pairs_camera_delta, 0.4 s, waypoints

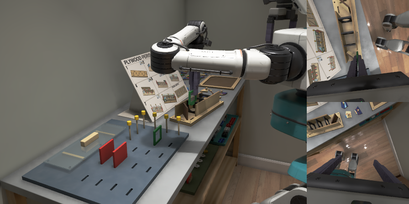R 557 -243 1204, 2 94 34, 88 -18 45, 128. L 171 -42 1141, 2 94 34, 79 19 -58, 5. Base. Camera 483, -2 -94 -34

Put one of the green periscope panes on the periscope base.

R: position x=+0 y=+0 z=+0 | L: position x=+0 y=+20 z=+3 rotation rx=+0.0 ry=+0.0 rz=-0.1 grip=-5 | base forward=+0 left=+0 turn_left=+0.0
